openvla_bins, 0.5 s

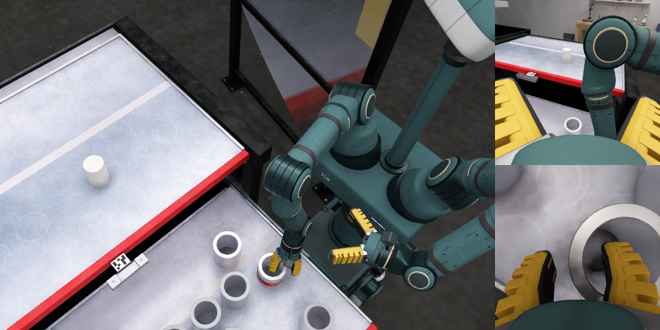R 121 342 1575, -18 83 53, -98 -15 -10, 49. L 215 158 1119, -88 -40 27, 48 -68 55, 87. Camera 2230, 5 -52 -85

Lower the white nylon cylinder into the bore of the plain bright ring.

119 101 87 127 130 132 138 128 128 128 128 128 128 254
